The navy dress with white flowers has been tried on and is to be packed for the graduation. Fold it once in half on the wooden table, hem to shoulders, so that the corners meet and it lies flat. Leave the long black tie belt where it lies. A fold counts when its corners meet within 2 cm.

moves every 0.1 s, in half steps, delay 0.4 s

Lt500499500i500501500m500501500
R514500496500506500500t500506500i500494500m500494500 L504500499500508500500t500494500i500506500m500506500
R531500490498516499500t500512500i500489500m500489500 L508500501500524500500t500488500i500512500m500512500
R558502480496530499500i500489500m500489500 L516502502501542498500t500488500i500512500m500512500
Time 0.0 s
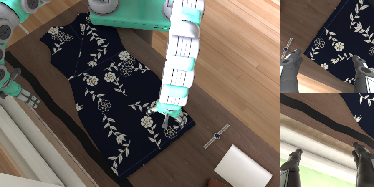C566 R376733348500600500595500470126t500425646i512574647m488574647e403648403 L530734327500600500405500531126t500575645i512426647m488426647e540643386

R580504473494544498500t500510499i500490499m500490499 L522502504499560497500t500490500i500511500m500511500
R595504466495552496500t500507500i500489500m500489500 L526504505501570496500t500493500i500511500m500511500
R599504467495554496500t500506500i500489500m500489500 L526502505501572496500t500495500i500511500m500511500
R600506468494554494500t500505500i500488500m500488500 L527506503501572496500t500495500i500511500m500511500
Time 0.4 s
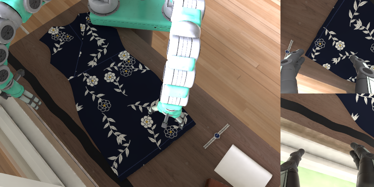C566 R381733346500600499593500463115t500433646i512566647m488566647e405647403 L531734327500600500409500541115t500567646i512435647m488435647e541643386

R601508466494554494500t500506500i500489500m500489500 L527506503501574496500t500494500i500511500m500511500
R599508465494554494500t500507500i500489500m500489500 L526508505503574497500t500493500i500510500m500510500
R599508465494554494500t500508500i500495500m500495500 L525508507503574497500t500492500i500504500m500504500
R599506465494554492500t500509500i500495500m500495500 L527508507503574497500t500491500i500504500m500504500
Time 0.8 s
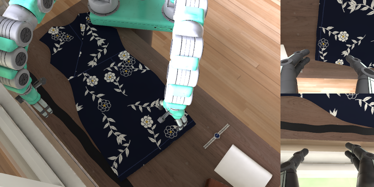C566 R400734340501600495573496432094t500442646i512553647m488553647e416645401 L536734328503600500438502578093t500558646i512448647m488448647e542643387

R602508464494554492500t500509500 L528508506504574495500t500491500
R602510464494556492500t500499500 L527506503506572496500t500497500i500506500m500506500
R604514464495556490500t500507499i500490499m500490499 L527508503505572498500t500502500i500501500m500501500
R601516466495556490500t500501500i500499500m500499500 L526510505505574498500t500498500
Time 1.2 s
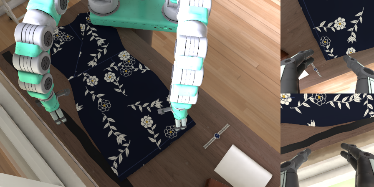C566 R420736333503600490542490410075t500450646i512543647m488543647e428645398 L542736329505600499486501599076t500550646i512457647m488457647e545642387

R605516467495556490500t500504500i500501500m500501500 L526510505505574498500t500491499i500505499m500505499
R606518465496556488500 L527510503506572496500t500499500i500499500m500499500
R606520463494556487500 L527512503506572496500t500498500i500501500m500501500
R604524463494556487500t500501500 L527514503506574496500t500502500i500497500m500497500
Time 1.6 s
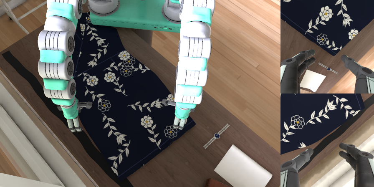C566 R441738325504599486504486401064t500456646i512537646m488537646e441647395 L547738330507600500537498593068t500546646i512460647m488460647e548642388

R608524464495556485500 L526514505506574496500
R608526464495558483500 L527516507508572496500i500498500m500498500
R609528462495560483500 L527518507508572496500
R611534463495560483500 L527520503510574497500
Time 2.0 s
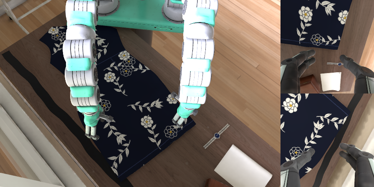C566 R463742318505598481464484408064t500458646i512540647m488540647e454652391 L553740331509600500578493562064t500542646i512461647m488461647e550643388

R613536461495560483500 L527520503508574496500
R608536464495556483500 L525520502508568496500
R594538467495550483500 L522520504507560498500
R573530473496540486500 L516518502507546498500
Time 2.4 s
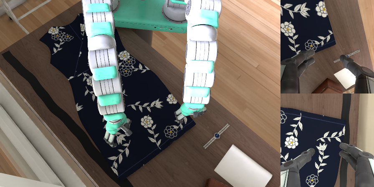C566 R485747310507597477429488431064t500459646i512540647m488540647e468660386 L558744332511599499598489515065t500542646i512459647m488459647e553644388

R556526479498528489500 L512514502505534498500
R534512487496518492500 L506508502503520499500
L504504501
R502504501 L502502501500502500500
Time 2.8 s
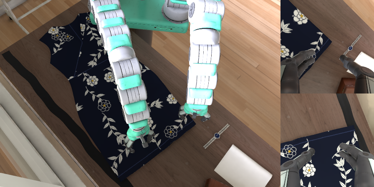C566 R506754303508596472407497462064t500459646i512540647m488540647e481672382 L563748332513599499594488469066t500542646i512459647m488459647e556646387

hold
hold
R501510498499500502500 L500502500501508498500
R501524496 L498504499503522497500
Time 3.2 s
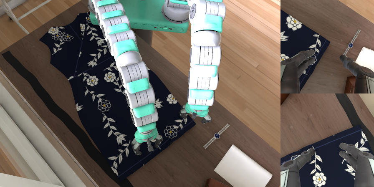C566 R512757301509595471404500473064t500459646i512540647m488540647e486678380 L565749332513599499590487458066t500542646i512459647m488459647e557647387

R501538496499500504500 L498506499504538495500
R501548496498500506500 L499510497505552493500
R503550497498500506500 L499512497506558494500
R503546499 L498512495507560492500
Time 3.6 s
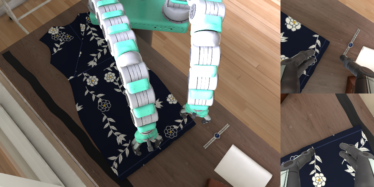C566 R512758301508595470404500473064t500459646i512540647m488540647e486678380 L565750332514599499588487454066t500542646i512459647m488459647e557647387

R503540499499502504500 L498510495507560492500
R501538498 L497510497507560492500
R501532498 L499510497509554493500
R498526499 L497508497507546492500
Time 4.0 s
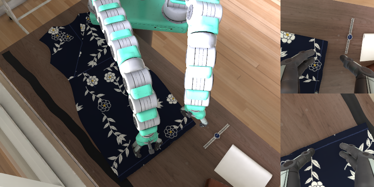C566 R512768300505595470404496473064t500459646i512540647m488540647e489685379 L564752332518598497565486425066t500542646i512459647m488459647e555648387

R501516498 L499506497506532494500
R500508500499500502500 L498504499503518497500
R500504500 L500502500501508498500
hold
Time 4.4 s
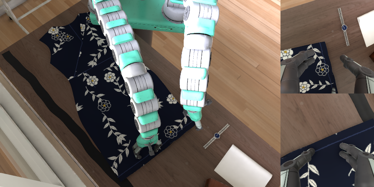C566 R513775300503595469404495473064t500459646i512540647m488540647e490690378 L564754331522597495530488405066t500542646i512459647m488459647e553649387

hold
R500504500
Rt500516500i500487500m500487500
Rt500515501i500488500m500488500
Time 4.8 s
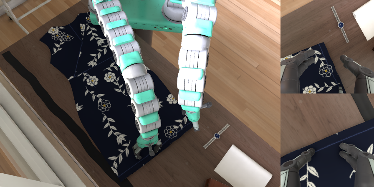C566 R513776299503595469404494473064t500459646i512540647m488540647e490691378 L564754331524597494517490402066t500542646i512459647m488459647e551650387

Rt500518499i500484498m500484498
Rt500518498i500484497m500484497
Rt500518497i500485497m500485497
Rt500517497i500487498m500487498
Rt500516496i500488497m500488498
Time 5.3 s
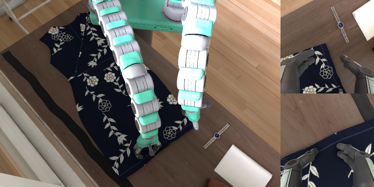C566 R513776299503595469404494473044t500470646i512530647m488532647e490691378 L564754331524597494517490402066t500542646i512459647m488459647e551650387

Rt500514496i500488497m500488498
Ri500488496m500488497
Ri500489497m500488497
Ri500491497m500488496
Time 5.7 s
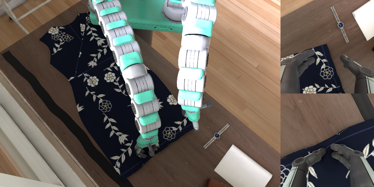C566 R513776299503595469404494473009t500490643i512515644m488517644e490691378 L564754331524597494517490402066t500542646i512459647m488459647e551650387

Rm500487496
hold
Rt500485503i500514505m500513503
Rt500484503m500515504
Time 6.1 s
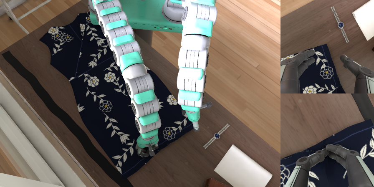C566 R513776299503595469404494473000t500496642i512504642m488510644e490691378 L564754331524597494517490402066t500542646i512459647m488459647e551650387

Rt500482504i500516506
Rt500482502i500514503m500515503
Rt500482501i500513501m500515502
Rt500482501i500512501m500514502
Rt500482500i500512500m500514501
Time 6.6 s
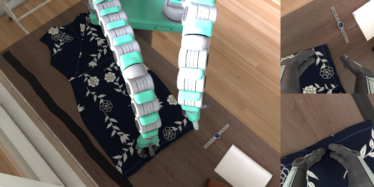C566 R513776299503595469404494473013t500484645i512514646m488516645e491691378 L564754331524597494517490402066t500542646i512459647m488459647e551650387

Rt500484500i500513500m500514501
Rt500488499i500512499m500514500
Ri500512499m500514500
Ri500509499
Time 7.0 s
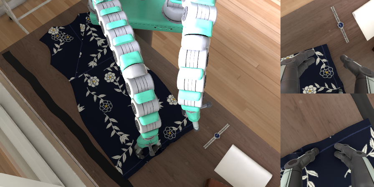C566 R513776299503595469404494473043t500467646i512528648m488527647e491691378 L564754331524597494517490402066t500542646i512459647m488459647e551650387

hold
hold
hold
R500506500t500504500i500495500m500495500
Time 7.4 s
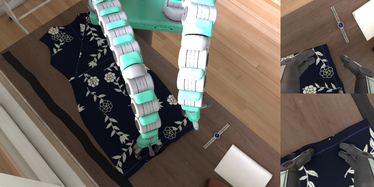C566 R513776299503595469404494473066t500457645i512542647m488539647e490691378 L564754331524597494517490402066t500542646i512459647m488459647e551650387

Rt500510500i500490500m500490500
R500508500t500512500i500488500m500488500
R500508500499500502500t500512500i500488500m500488500
Rt500512500i500488500m500488500
R499508502499500502500t500511500i500488500m500488500
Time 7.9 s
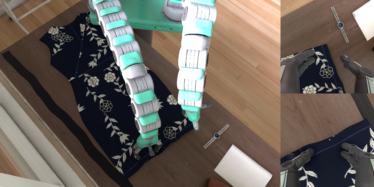C566 R513776299503595469404494473068t500457645i512544647m488542647e490691378 L564754331524597494517490402066t500542646i512459647m488459647e551650387

R499508502t500505500i500495500m500489500
Rt500504500i500494500m500494500
R502508501499500502500t500501500i500499500m500498500
Rt500510497i500492498m500492498
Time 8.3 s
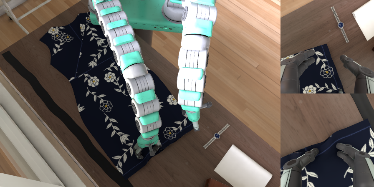C566 R513776299502595468404493473043t500471645i512530647m488532647e491691378 L564754331524597494517490402066t500542646i512459647m488459647e551650387

Rt500519493i500486495m500485495
R500508500501502503500t500521492i500483494m500481494
Rt500514495i500488496m500486496
R502502501499500502500t500503500i500495500m500494500
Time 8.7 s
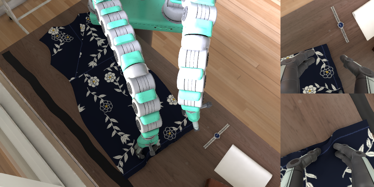C566 R513776299501595468404491473033t500476645i512524647m488528647e491691379 L564754331524597494517490402066t500542646i512459647m488459647e551650387

R500500500497500501500t500497503i500499501m500500502
R500500500499500504500t500495504i500501502m500503503
R500502500t500495504i500502502
Rt500496503i500502502m500503502
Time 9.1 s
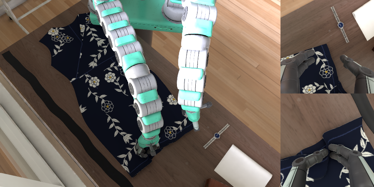C566 R513777299499595468404490474000t500495639i512510642m488513642e492692378 L564754331524597494517490402066t500542646i512459647m488459647e551650387

Rt500497502m500503502
Rt500497502i500501501
Rm500503502
Rt500497502
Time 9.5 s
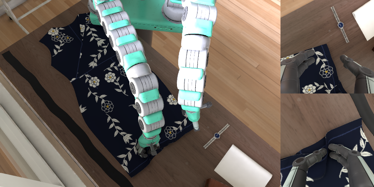C566 R513776300497594467404488474005t500490643i512512645m488513644e493692379 L564754331524597494517490402066t500542646i512459647m488459647e551650387

Rt500498501i500499500m500502502
R500504500499502502500t500505498i500494498m500496500
R500504500498502506500t500514494i500487495m500490497
Rt500520490i500483493m500485494
Ri500485493m500486494
Rm500487495
R500502500m500487495
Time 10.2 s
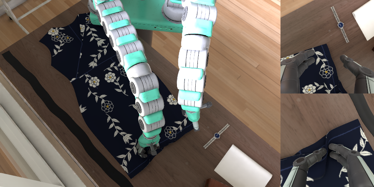C566 R513776300496594467404487475004t500491643i512511645m488513645e494692379 L564754331524597494517490402066t500542646i512459647m488459647e551650387

R502494501i500485494
R504482501501500496500t500516491
R506468502502500494500
R506460502503500492500i500485493m500488495
R508460503502500494500t500516491i500484493
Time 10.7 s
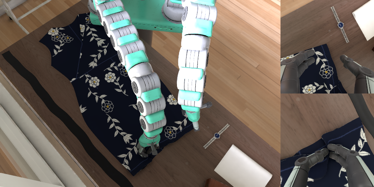C566 R513776300494594467404485475000t500495642i512508645m488510644e495692379 L564754331524597494517490402066t500542646i512459647m488459647e551650387

R503466503502500494500
R503480503
Rm500488495
hold
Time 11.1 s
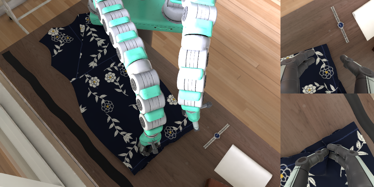C566 R514770300498595468404490474000t500495642i512508645m488508644e494688380 L564754331524597494517490402066t500542646i512459647m488459647e551650387

hold
hold
Rm500487494
hold
hold
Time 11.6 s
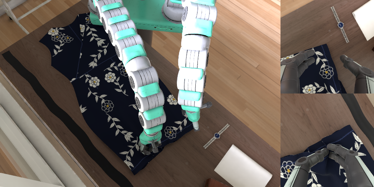C566 R515766301500595468404491474000t500495642i512508645m488508644e493685380 L564754331524597494517490402066t500542646i512459647m488459647e551650387

hold
R501502498 L502510507499492508500t500495500i500505500m500505500
R501504496501500498500 L502522518501482515500t500493500
R502508494 L501536526501472522500t500498500i500502500m500502500
R500510494499498496500 L499546532501466526500t500496500i500503500m500503500
R501514490498498493500 L503558535503462527500t500500499i500501500m500501500
R500518487498498493500 L503566533504466525500t500499500
R503522484498498493500 L502566520503478516500t500501500
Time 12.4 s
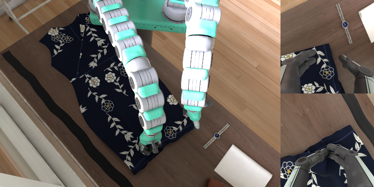C566 R515767300501595469404492474000t500495642i512507645m488508644e493686380 L564757333518598496526491404058t500537646i512463647m488463647e555651387

R504524482499496491500 L500558506
R503518486499498491500 L500542500
R501508490498498495500 L502524501
L500508500
